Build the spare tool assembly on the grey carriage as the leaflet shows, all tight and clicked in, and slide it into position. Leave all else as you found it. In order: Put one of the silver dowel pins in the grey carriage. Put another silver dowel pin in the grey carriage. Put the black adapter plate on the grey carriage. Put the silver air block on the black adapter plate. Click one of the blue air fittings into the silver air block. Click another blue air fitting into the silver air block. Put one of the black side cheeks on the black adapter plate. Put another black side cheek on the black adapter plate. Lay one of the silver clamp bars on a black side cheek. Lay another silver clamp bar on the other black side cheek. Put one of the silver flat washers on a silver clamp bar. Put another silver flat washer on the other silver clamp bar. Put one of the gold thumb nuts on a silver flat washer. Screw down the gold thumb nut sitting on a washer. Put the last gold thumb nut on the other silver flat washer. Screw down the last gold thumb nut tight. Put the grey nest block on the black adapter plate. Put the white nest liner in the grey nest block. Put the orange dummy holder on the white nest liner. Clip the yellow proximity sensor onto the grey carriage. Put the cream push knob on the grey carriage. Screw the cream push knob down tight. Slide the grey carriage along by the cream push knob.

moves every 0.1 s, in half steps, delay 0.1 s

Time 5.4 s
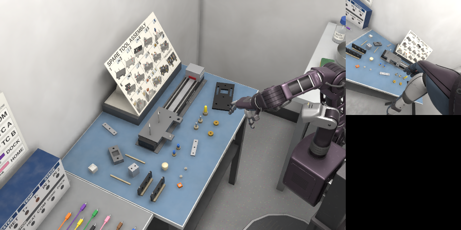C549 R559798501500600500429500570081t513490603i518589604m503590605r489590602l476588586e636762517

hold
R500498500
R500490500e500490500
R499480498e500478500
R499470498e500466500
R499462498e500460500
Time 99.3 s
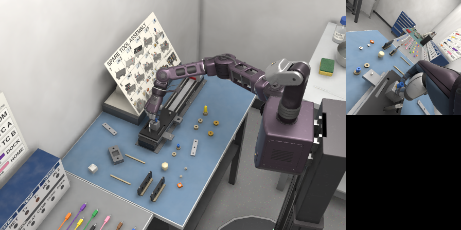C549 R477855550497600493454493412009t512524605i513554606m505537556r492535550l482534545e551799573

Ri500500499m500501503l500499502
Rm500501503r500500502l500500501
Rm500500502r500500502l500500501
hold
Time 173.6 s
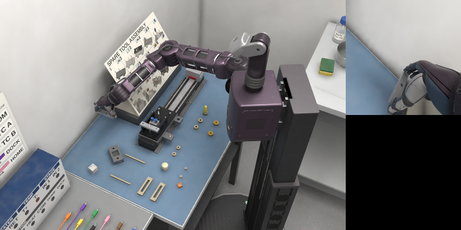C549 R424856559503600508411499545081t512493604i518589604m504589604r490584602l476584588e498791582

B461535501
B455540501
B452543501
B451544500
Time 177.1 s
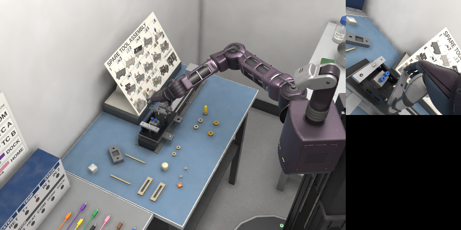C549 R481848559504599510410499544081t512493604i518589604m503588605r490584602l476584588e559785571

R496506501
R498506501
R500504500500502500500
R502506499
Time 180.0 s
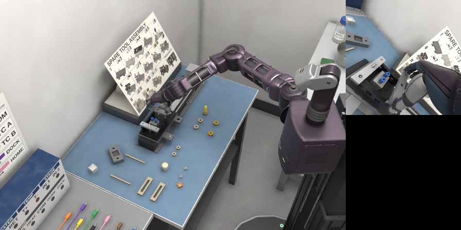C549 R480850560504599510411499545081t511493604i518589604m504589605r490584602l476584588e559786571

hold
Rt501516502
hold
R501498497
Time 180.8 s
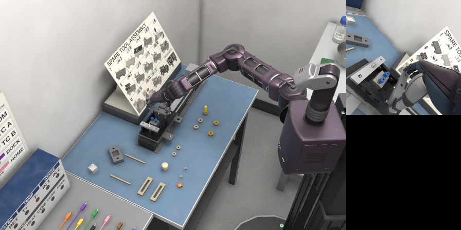C549 R480849560504599510411499545081t512493604i518589604m504589605r490584602l476584588e559786571

hold
Rt502516502m500491501
hold
hold
R504498499498502501500
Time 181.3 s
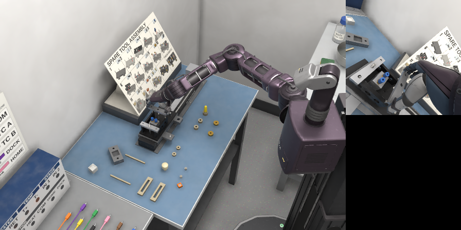C549 R480849560504599510411499545081t514493604i518589604m503588605r490584602l476584588e559786571

R504498500495502504500
R504500500493502505500t499516502
R504504500
R503506497498502501500
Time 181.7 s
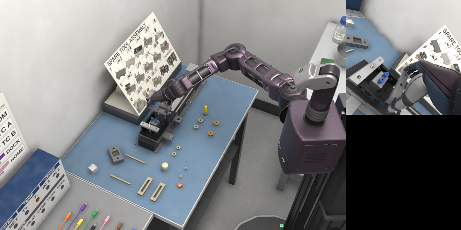C549 R480850560502600507411498546081t514493604i518589604m503588605r490584602l476584588e560786572

R501508497
R501512497
R501498497
hold
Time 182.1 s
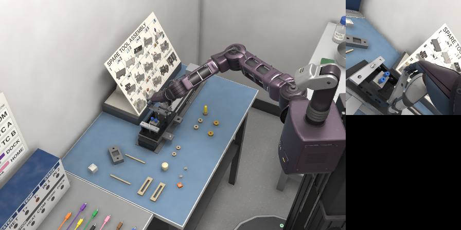C549 R480850560502600507412498547081t513493604i518589604m503589605r490584602l476584588e560786572

hold
hold
hold
hold
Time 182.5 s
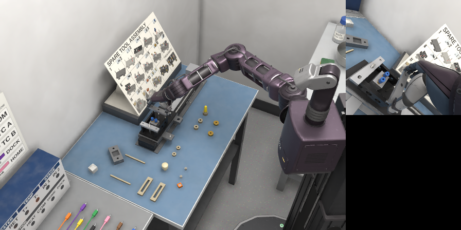C549 R480850560502600507412498547081t513493604i518589604m503589605r490584602l476584588e560786572

R501496497
R501494497
hold
R502496499
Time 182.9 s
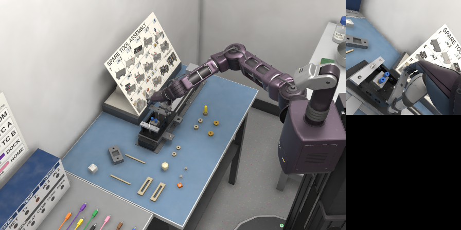C549 R480849560502600507412498547081t513493604i518589604m503589605r490584602l476584588e560786572

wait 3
R501498497
R499498496499498503500
R499500496499496503500
R501504497
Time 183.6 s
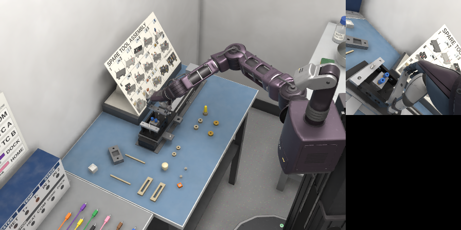C549 R480849560501600506411498546081t513493604i518589604m503589605r490584602l476584588e561786572

R502506499
R501508497
R501512497
R502498499
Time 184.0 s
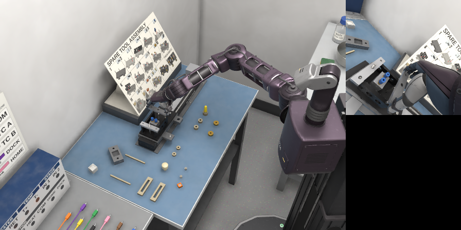C549 R480850560500600506411497545081t512493604i518589604m503589605r490584602l476584588e560787572

hold
hold
hold
hold
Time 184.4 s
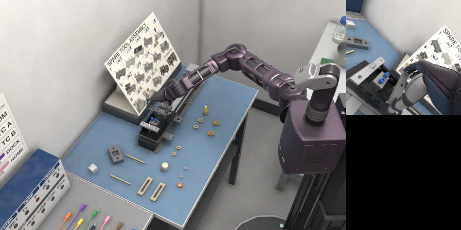C549 R480850560501600506411498545081t513492604i518589604m503588605r490584602l476584588e561786572

hold
R501496497
R501494497
hold
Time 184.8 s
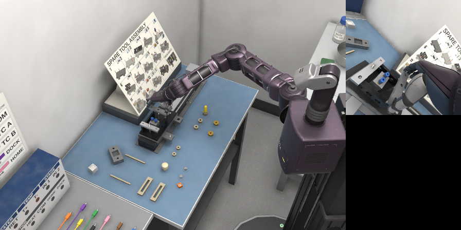C549 R480849560501600506411498545081t513492604i518589604m503588605r490584602l476584588e561786572

R501496497
hold
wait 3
R500498500498500501500
R500500500
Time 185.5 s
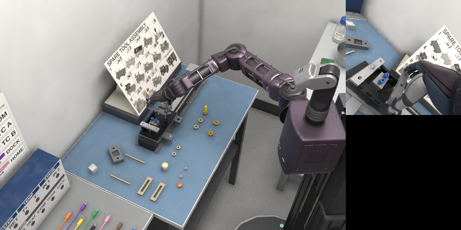C549 R480849560500600506411498545081t513492604i518589604m503588605r490584602l476584588e561786572

R500504500
R501508497
R501508497
R501512497
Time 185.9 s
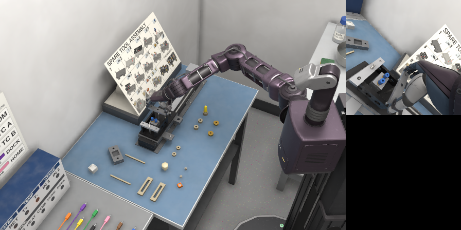C549 R479850560500600505411498545081t513492604i518589604m503588605r490584602l476584588e561787572

R501498497
hold
hold
hold
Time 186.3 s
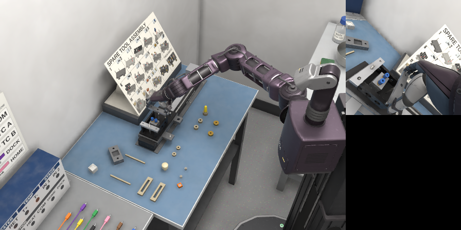C549 R479850560500600505411498545081t513492604i518589604m503588605r490584602l476584588e561787572

hold
hold
R502496499
R502494499
hold
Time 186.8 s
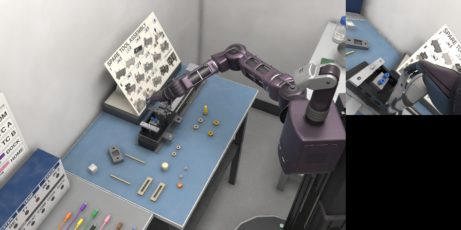C549 R479850560500600505411498545081t513492604i518589604m503588605r490584602l476584588e561787572

hold
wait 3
R503498497
R507498495
R507500495
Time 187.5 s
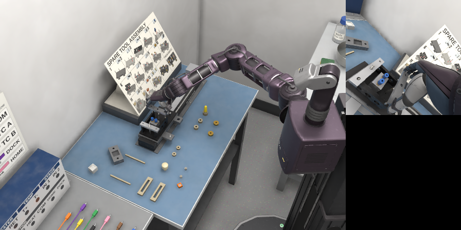C549 R479849560500600505411498545081t513492604i518589604m503588605r490584602l476584588e561786572

R506504498
R503506497
R501508497
R501510497t499516502i500489502
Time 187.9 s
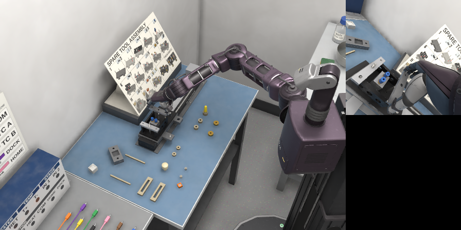C549 R480850560500600505411498545081t513492604i518589604m503588605r490584602l476584588e561787572

R502512499
R502510499
R501510497
R501510497
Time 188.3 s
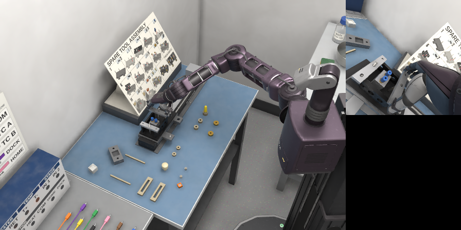C549 R480853560500600505411498545081t512492604i518588604m504588605r490584602l476584588e561788572

R501508497
R501506497
R503506497
R503506497
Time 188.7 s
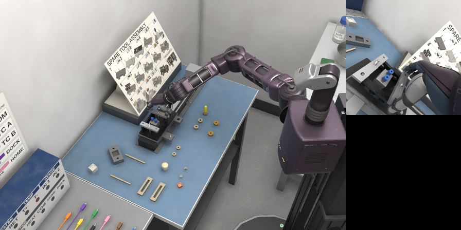C549 R480855560500600505411498545081t512492604i518588604m504588605r490584602l476584588e560789572

R501506497
R502508499
R502508499
R502506499
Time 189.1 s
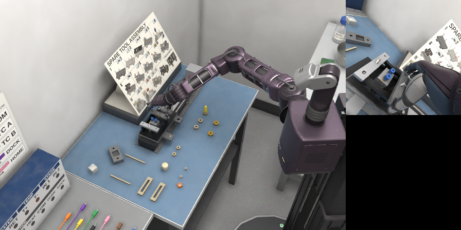C549 R480856560500600505411498545081t512492604i518588604m504588605r490584602l476584588e560789571

hold
hold
R502498499
hold
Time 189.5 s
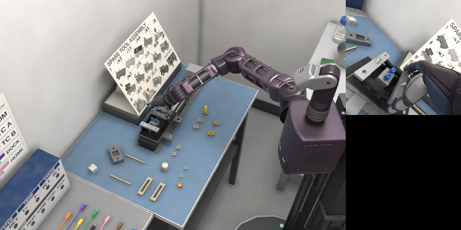C549 R480856560501600505411498545081t512492604i518588604m504588605r490584602l476584588e560790571

hold
Rt501516502
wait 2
Rt500509502i500494502m500495501
R501500497t500501500i500499500m500499500
Rt500498500i500502499m500502500r500502500l500502499
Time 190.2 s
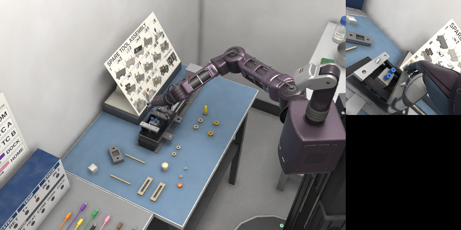C549 R480856560501600505411498545081t513492603i518589604m504589605r490584602l476584588e560790571

Rt500497499i500504497m500504499r500505500l500503498
Rt500494498i500508496m500506498r500510498l500505497
Rt500494497i500508496l500505497
Rt500496498i499503499m500502499r500505498
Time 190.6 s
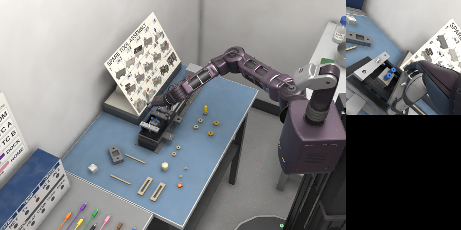C549 R480857560500600505411498545081t513485601i518596600m504594603r490593601l477587586e560790571

Rt500499499i499498502
Rt501501500i499496503l500503498
Rt500501500i500497502
hold
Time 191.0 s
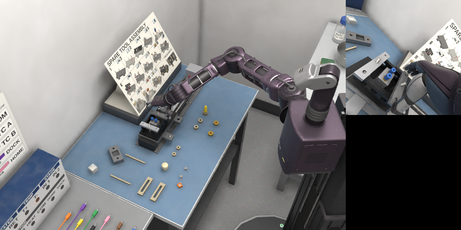C549 R480857560500600505411498545081t513485601i517594602m504595603r490594600l476591584e560790571

Rl500501499
R502496499
R502490499l500501499
R501478497l500501499
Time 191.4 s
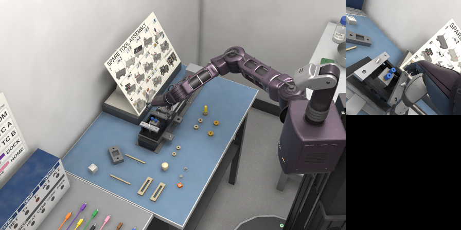C549 R480856560500600505411498545081t513485601i518593602m504595603r490594600l477590584e560789571

R501464497
R501458497
R501462497
R501472497l499502499
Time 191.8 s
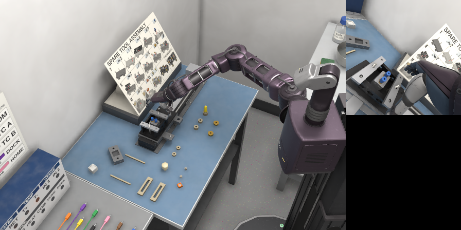C549 R480848560500600505411498545081t513485601i518593602m504595603r490594600l477589585e561787573

R501484497
hold
Rl500502498
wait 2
Rm500499500
